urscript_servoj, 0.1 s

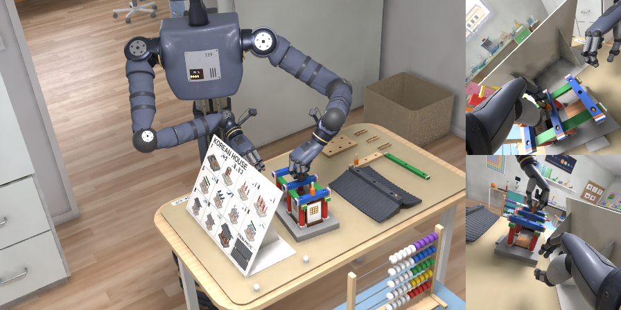R joints 49 2 -110 112 -16 -88 112, 329 171 120, 26 40 -88, 92 17 35, 31, tips 15 24 124, 24 70 126, 6 70 126, -10 40 66, -21 39 60. L joints 27 54 -21 96 90 -80 -51, 490 302 187, -3 -5 -100, -35 94 -3, 9, tips 15 -34 124, 25 -58 126, 6 -57 124, -10 -41 60, -22 -40 55. Torso joints 750. Base. Camera 1990 133 1263, -84 -3 -55, 3 100 -9
servoj([0.8580, 0.0410, -1.9113, 1.9542, -0.2710, -1.5418, 1.9514]) # right
rq_move(172) # right
set_thumb([0.015, 0.024, 0.124]) # right
set_index([0.024, 0.070, 0.126]) # right
set_middle([0.006, 0.070, 0.126]) # right
set_ring([-0.010, 0.040, 0.066]) # right
set_little([-0.021, 0.039, 0.060]) # right
servoj([0.4655, 0.9395, -0.3583, 1.6728, 1.5785, -1.3934, -0.8893]) # left
rq_move(231) # left
set_thumb([0.015, -0.034, 0.124]) # left
set_index([0.025, -0.058, 0.126]) # left
set_middle([0.006, -0.057, 0.124]) # left
set_ring([-0.010, -0.041, 0.060]) # left
set_little([-0.022, -0.040, 0.055]) # left
set_torso([0.750])
set_base([0.000, 0.000, 0.0000])

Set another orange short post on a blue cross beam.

rq_move(171) # right
set_middle([0.006, 0.070, 0.125]) # right
servoj([0.4623, 0.9378, -0.3590, 1.6692, 1.5768, -1.3901, -0.8942]) # left
rq_move(255) # left
set_thumb([0.016, -0.038, 0.123]) # left
set_index([0.024, -0.054, 0.125]) # left
set_little([-0.021, -0.040, 0.055]) # left
set_base([0.000, 0.000, -0.0002])
